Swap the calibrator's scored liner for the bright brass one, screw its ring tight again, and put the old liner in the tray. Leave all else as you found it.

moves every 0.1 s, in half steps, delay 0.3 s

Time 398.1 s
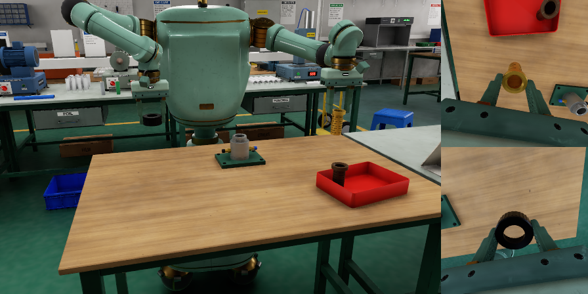C519 R446578521500600500404501473058e385492550 L590569512500600500401500486043e598532579

hold
hold
hold
hold
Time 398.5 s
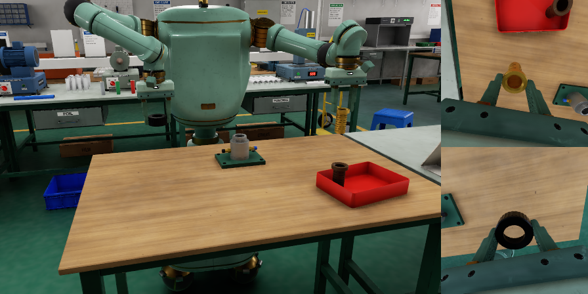C519 R449578521501600501404501471058e388492548 L592569515501600500401501484043e600532584

hold
hold
hold
L482498506
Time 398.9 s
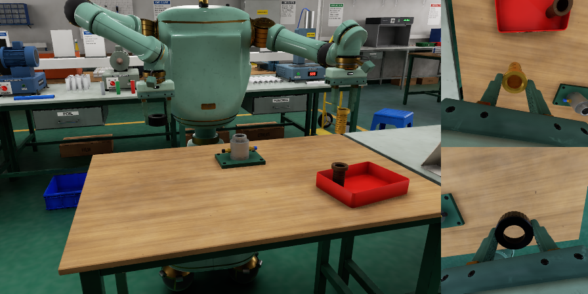C519 R449578521501600501404501471058e388492548 L593569514501600500401501484043e600532584

L460500512
L428502516
L404502519
L392500522
L387500525e483504482
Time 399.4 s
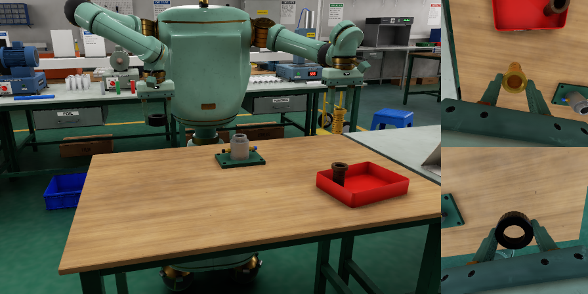C519 R449578521501600501404501471058e388492548 L589569515501600500401501484043e601532584

L389500528
L389502528
L389502528
L386502527e462502467
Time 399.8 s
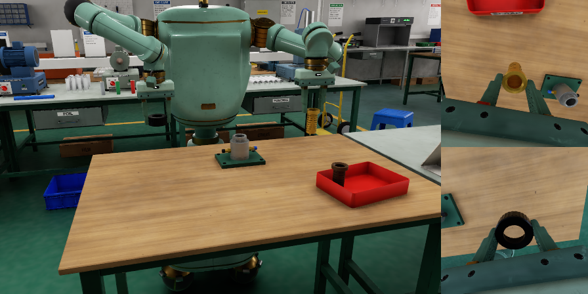C519 R449578521501600501404501471058e388492548 L568570519501600500401501484043e599532582

L390502525e455504464
L391502524e452502461
L392500526e447498461
L395498527
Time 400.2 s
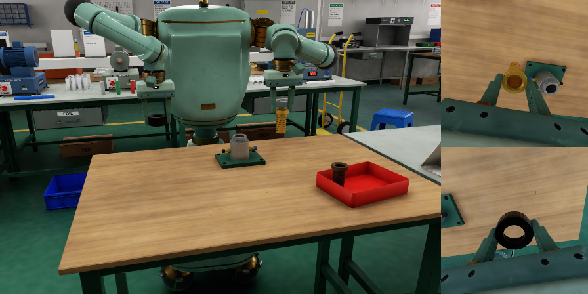C519 R449578521501600501404501471058e388492548 L548571524501600500401501484043e593532576

L418498522
L446500515
L475498508
L492498502
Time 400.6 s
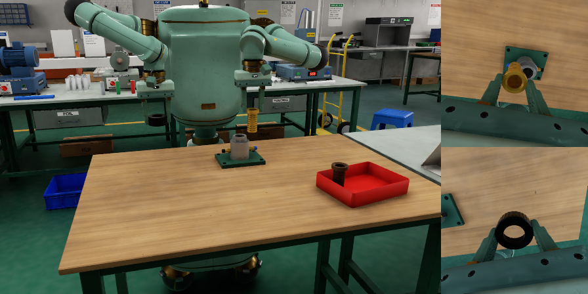C519 R449578521501600501404501471058e388492548 L525571530501600500401501484043e581532568

hold
hold
hold
L500502500
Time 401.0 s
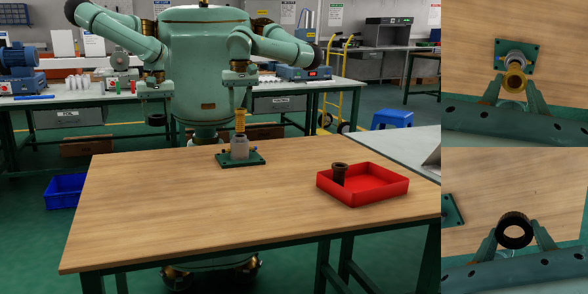C519 R449578521501600501404501471058e388492548 L515572532501600500401501484043e577531565

L500508500
L500510500
L499510498
L499512498
L497512499
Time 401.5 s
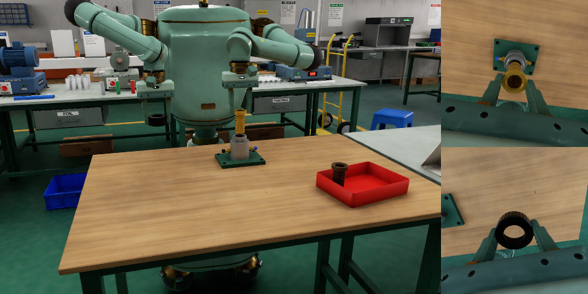C519 R449578521501600501404501471058e388492548 L515573532501600500401501484043e577532565

L497510499
L498508501
L500498500
hold
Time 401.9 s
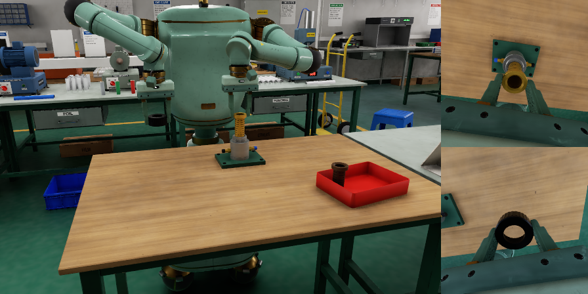C519 R449578521501600501404501471058e388492548 L515576531501600500401501484043e576534566

hold
L499496503
hold
hold
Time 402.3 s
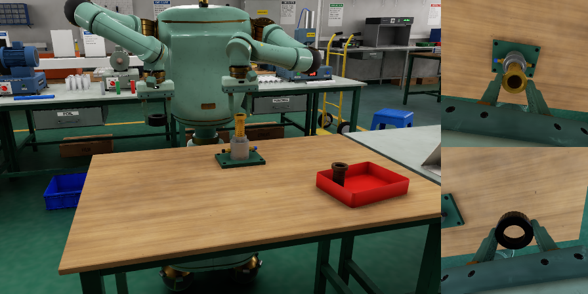C519 R449578521501600501404501471058e388492548 L515576531501600500401501484043e576534566

hold
L501502502
L501506502
L501510502
L501510502
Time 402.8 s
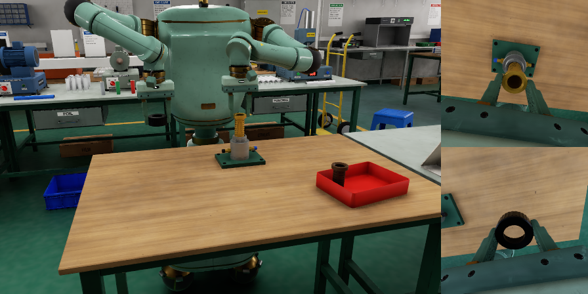C519 R449578521501600501404501471058e388492548 L515576531501600500401501484043e576534566

L501510502
L502508503
L502510503
L501510502
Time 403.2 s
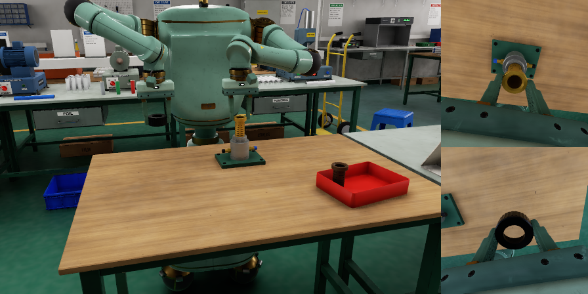C519 R449578521501600501404501471058e388492548 L515578531501600500401501484043e576536566

L501510502
L499510503
L499510503
L499510503
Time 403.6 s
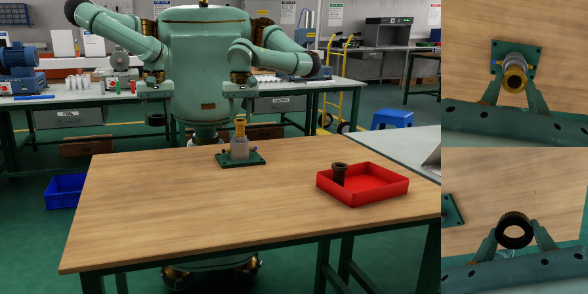C519 R449578521501600501404501471058e388492548 L515581531500600500401500484043e577538567

L501510502
L499510503
L498508501
L498508501
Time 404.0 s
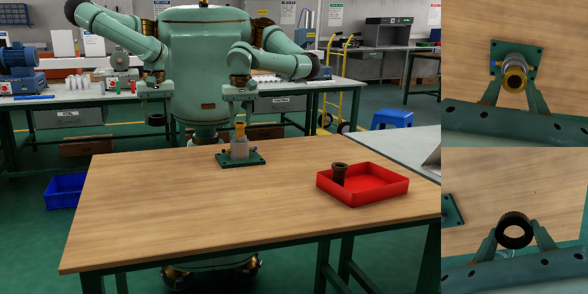C519 R449578521501600501404501471058e388492548 L515583532501600500401500484043e576539568

L501510502
L501510502
L501510502
L501508502e496514505
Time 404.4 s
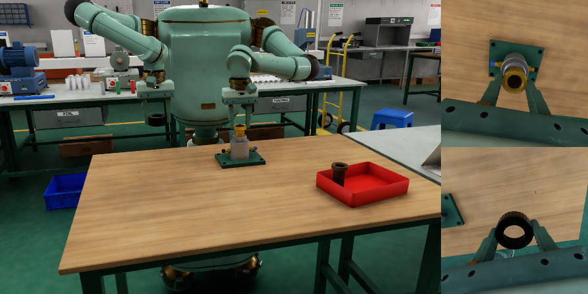C519 R449578521501600501404501471058e388492548 L515586532501600500401501484043e576541568

L500508500
L500510500
L501510502
L501510502
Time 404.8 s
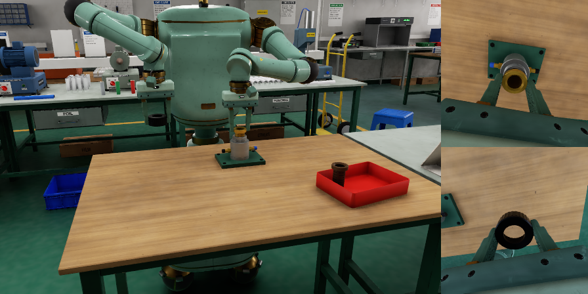C519 R449578521501600501404501471058e388492548 L515588532501600500401501485043e575543569

L501508502
L500508500
hold
hold
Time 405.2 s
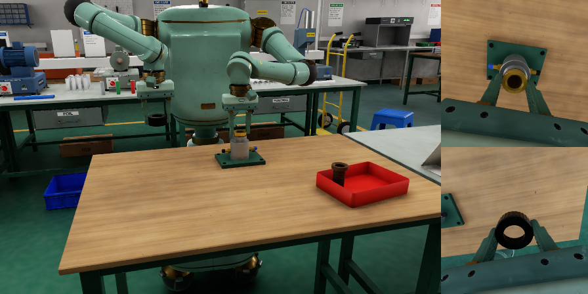C519 R449578521501600501404501471058e388492548 L515591532500600500401500484043e575546570

hold
L501502502500500500527
hold
hold
L500498500
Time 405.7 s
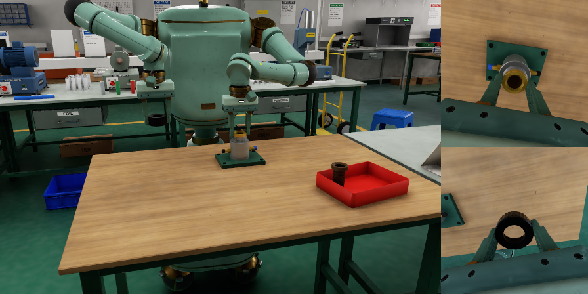C519 R449578521501600500404501471058e388492548 L515592532501600500401501484043e575546570

L500492500
L498478501
R505498501500498500500 L505462501
R521498504500496500500 L525444504
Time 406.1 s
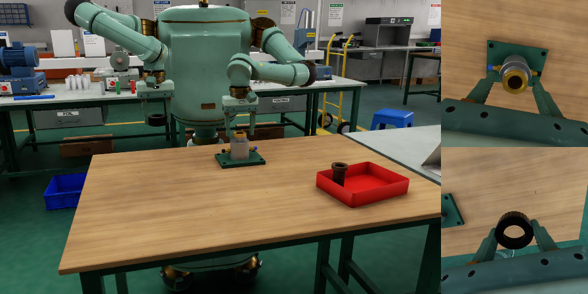C519 R449578521501600501404501471058e388492548 L515592532501600500401501484070e575546570

R545500509500492500500 L552440506
R574500512500484500500 L579456512e562472526
R595500516500480500500 L594474514e569486543
R607500521500478500500 L601484517e572490551
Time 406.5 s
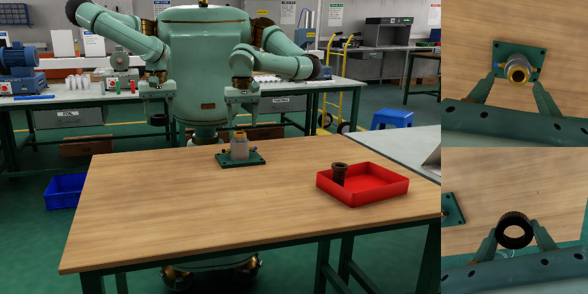C519 R451578521501600501405501470058e390492547 L518583532501600500401501484070e578541569

R609500520499476498500 L602486519e569488555
R606502519499476498500 L602488516e565490559
R605500517499478498500 L603486514e559488561
R605500517499478498500 L603486514e552486560
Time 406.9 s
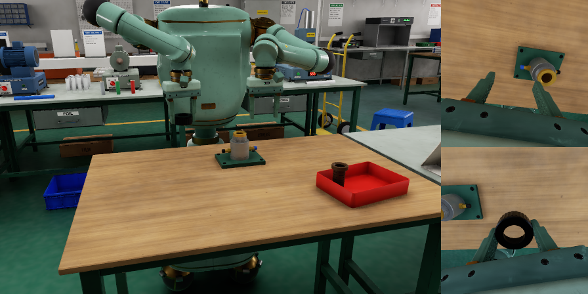C519 R469578524500600501409500458058e405493541 L535578534500600500401500484070e591536577

R604500515499478498500 L600484516e546484559
R604498515499476498500 L599484514e541484557
R598502517499476498500 L589486513
R580516514499476498500 L566492510
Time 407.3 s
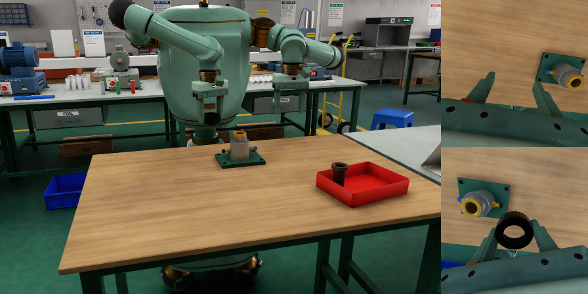C519 R494579528500600501419501442058e425495539 L559575538500600500401500485070e604534589

R555530507500476500500 L539496507
R527540503500480500500 L517496502
R507542500499486498500
R498536501
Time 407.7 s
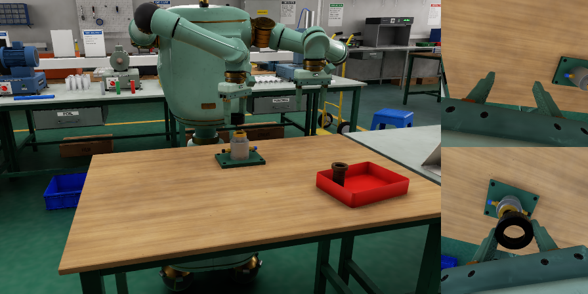C519 R511580531500600501429501430058e444498541 L574573540500600500401500484070e611531600

R498528501
R498524501
R498520501
hold
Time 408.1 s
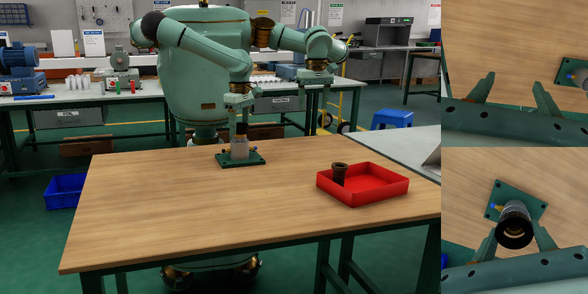C519 R515589531501600501436501423058e448504541 L576572540501600500401501484070e612531601

hold
R499498503
hold
hold
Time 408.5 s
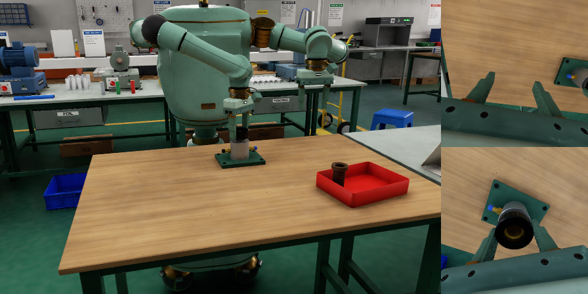C519 R514593531501600501436501423059e449507541 L576572540501600500401501484070e612531601

R499498503500546500500
R502498503500592500500
R502500503500612500500
R503500501500614500500
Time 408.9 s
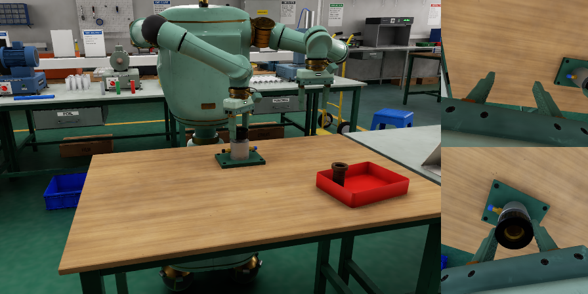C519 R514593531501600501434501425058e449507541 L576572540501600500401501484070e612531601

R503500501500616500500
R502500499500614500500
R502498499500614500500
R501498497500614500500
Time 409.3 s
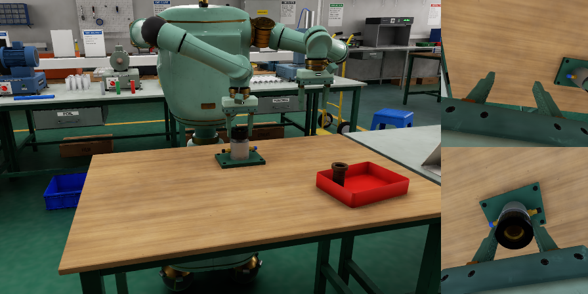C519 R514593531501600500400501495058e449508541 L576572540501600500401501484070e612531601

R501500497502614499500
R498500497502614499500
R498500497500616500500
R498500497500614500500
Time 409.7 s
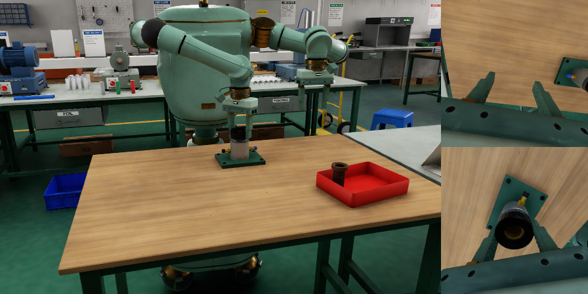C519 R515593531501600499429501570058e448510541 L576572540501600500401501484070e612531601

R498500497500614500500
R496500498500614500500
R496500498500616500500
R495500499500614500500
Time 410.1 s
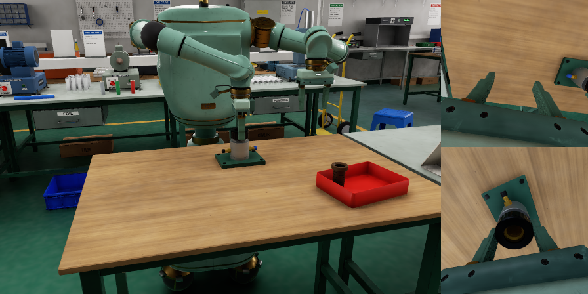C519 R515593531500600499493501600058e448512541 L576572540501600500401501484070e612531601

R495500499499616498500e489520497
R493498500499616498500
R494498501500614500500
R494500501500614500500
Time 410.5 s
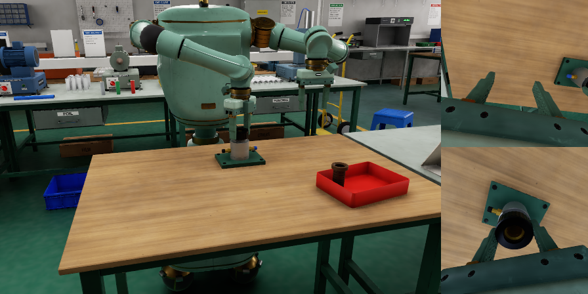C519 R515593531499600499576501565058e447514540 L577572540501600500401501484070e612531601

R493498504500614500500
R493498504500616500500
R494498506500616500500
R494498506500614500500
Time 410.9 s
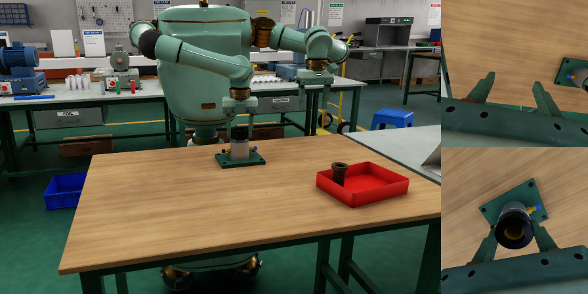C519 R515593531499600500599501488058e446518540 L577572540501600500401501484070e612530601

R496498505500614500500
R497498506500614500500
R497498506500616500500
R498498508500608500500
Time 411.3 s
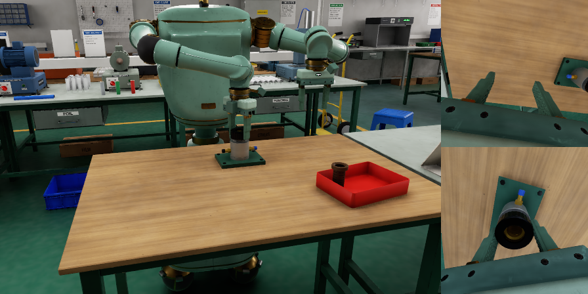C519 R515593531499600501558501419058e444521540 L577572540501600500401501484070e612530601

R500498507500568500500
hold
R499498505500504500500
hold
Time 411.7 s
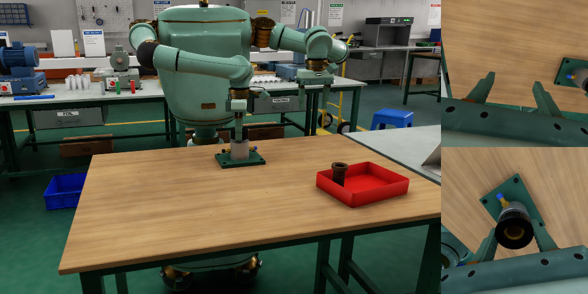C519 R514593531500600501491501400058e443526541 L576572540501600500401501484070e612530601

hold
R499498503500500500500
hold
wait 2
R498498501500500500500
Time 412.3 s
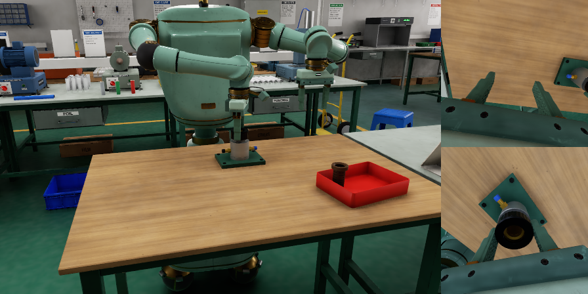C519 R514593531500600501478501402058e443527541 L576572540501600500401501484070e612530601

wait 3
R500498500500500500514
hold
hold
R499500503500468500500
R499500505500424500500
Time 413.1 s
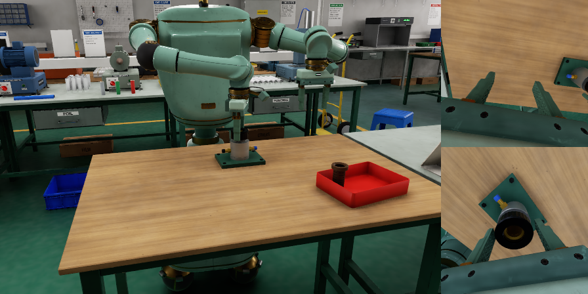C519 R514593531500600501478501402072e443527541 L576572540501600500401501484070e612530601

R500498504500394500500
R499498503500386500500
R500498500500386500500
R500496500499386498500
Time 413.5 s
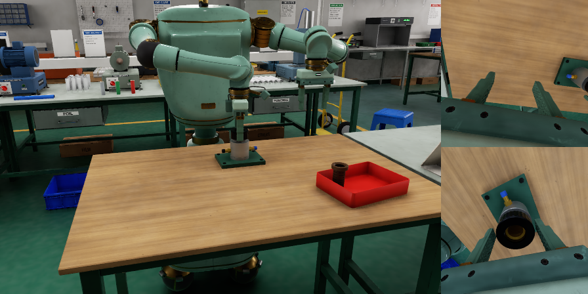C519 R514594532500600501513501401072e443525541 L576572540501600500401501484070e612530601

R500498500500386500500
R498498501500386500500
R500498500500386500500
R500500500500386500500
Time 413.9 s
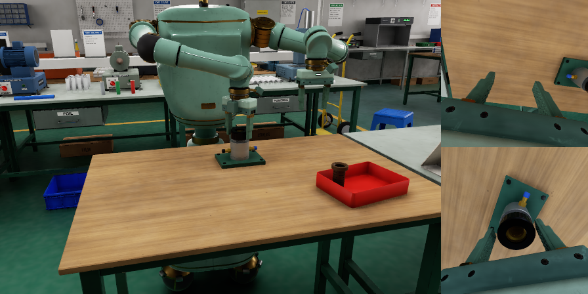C519 R514593532499600500582501443072e444520540 L576572540501600500401501484070e612530601

R501500502500386500500
R501498502500386500500
R501498502500386500500
R500500500500386500500
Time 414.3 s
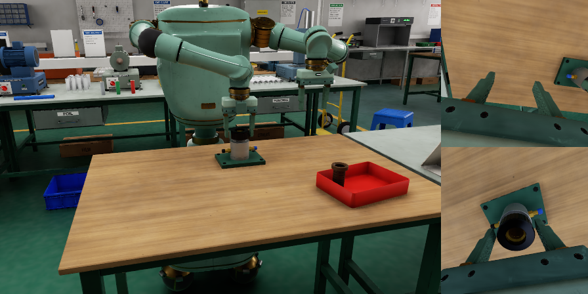C519 R514593532499600500599501512072e446516540 L576572540501600500401501484070e612530601

R500500500500386500500
R500498500502386499500
R500498500502386499500
R500498500500386500500
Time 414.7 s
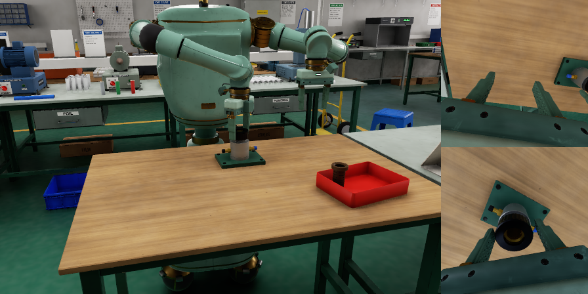C519 R514593532499600499559501581072e447513540 L576572540501600500401501484070e612530601

R500498500500386500500
R501500502500386500500
R501500502500384500500
R499500503500386500500
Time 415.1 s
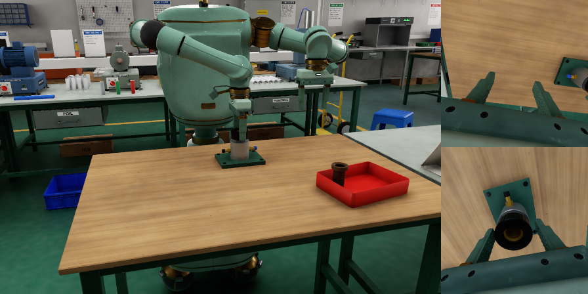C519 R514593532500600499470501595072e448511541 L576572540501600500401501484070e612530601

R498498501500386500500
R498498501500386500500
R500498500500386500500
R500500500500386500500
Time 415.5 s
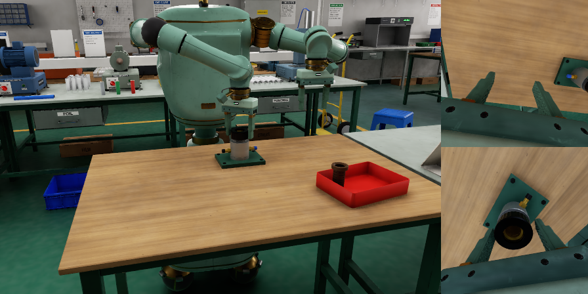C519 R514594531501600500409501542072e449509541 L576572540501600500401501484070e612530601

R500500500500386500500
R500500500500386500500
R500500500500414500500
R500498500501460502500
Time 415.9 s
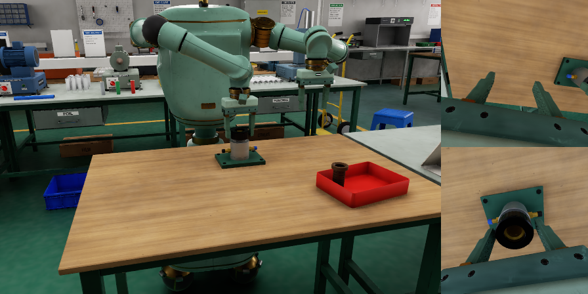C519 R515593531501600500408501462072e449507541 L576572540501600500401501484070e612530601

R500498500500490500500
hold
R498500501
R498500501500502500476
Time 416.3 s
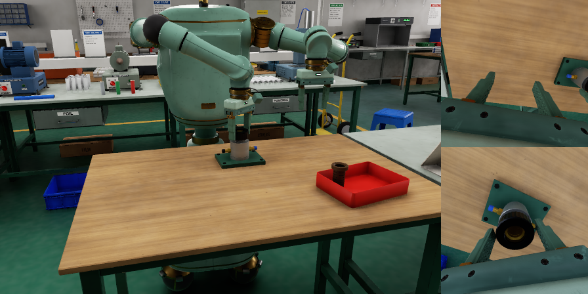C519 R515594531500600501436501423072e450507542 L576572540501600500401501484070e612530601

hold
hold
hold
hold
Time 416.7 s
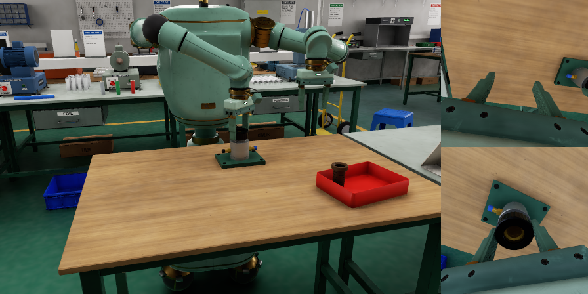C519 R515594531501600501436501423059e450507541 L576572540501600500401501484070e612530601

R501498502500528500500
R501498502500572500500
R501498502500604500500
R501498502500614500500
R501498502500614500500
R501498502500614500500
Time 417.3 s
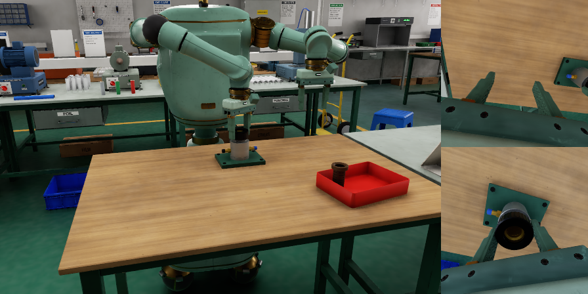C519 R515594531501600500420501440059e450507541 L576572540501600500401501484070e612530601

R499498503500614500500
R499498503500614500500
R499498503500614500500e494514497
R498498501500614500500
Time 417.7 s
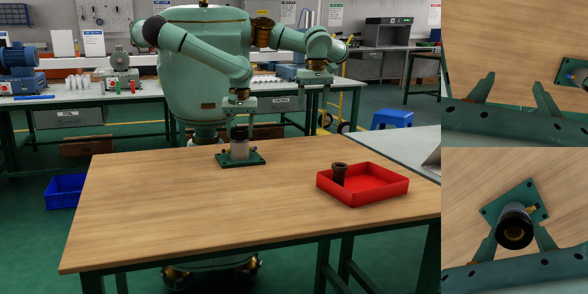C519 R514594531501600500402501518059e449508541 L576572540501600500401501484070e612530601

R497498502500614500500
R497498502500614500500
R497498502500616500500
R497498502500616500500
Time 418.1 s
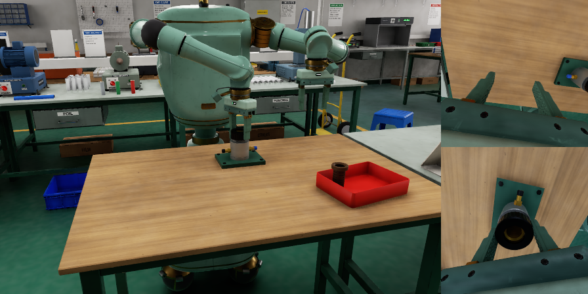C519 R514594531500600499447501585059e448510541 L576572540501600500401501484070e612531601

R498498504500614500500
R498498504500614500500
R498498504500614500500
R498496504500616500500
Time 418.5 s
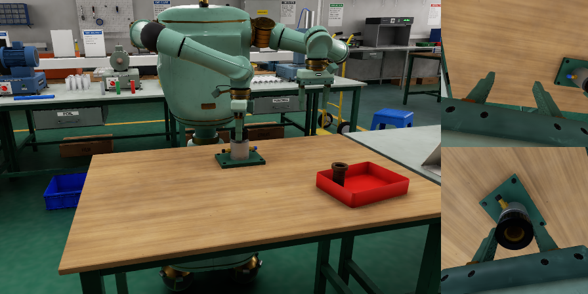C519 R514594531500600499526501597059e448513541 L577572540501600500401501484070e612531601

R498496504500614500500
R498496504500614500500
R498496504500614500500
R499496505500614500500
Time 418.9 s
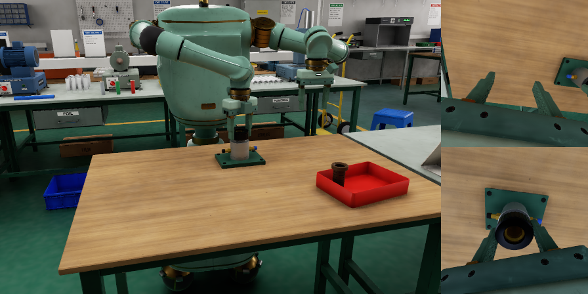C519 R515594531499600500589501546059e447515540 L576572540501600500401501484070e612531601

R500496504500614500500
R500496504500614500500
R500496504500616500500
R500496504500616500500
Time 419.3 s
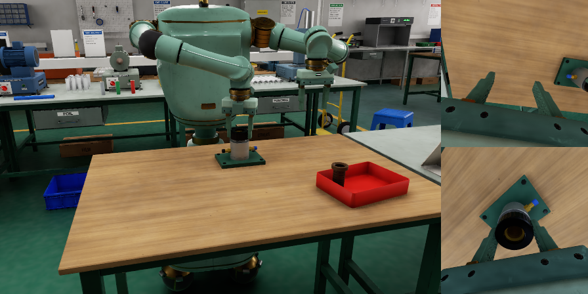C519 R515594531499600500594501466059e446518540 L576572540501600500401501484070e612531601

R500498504500614500500
R500498504500614500500e495528503
R500498504500586500500
R502498503500540500500
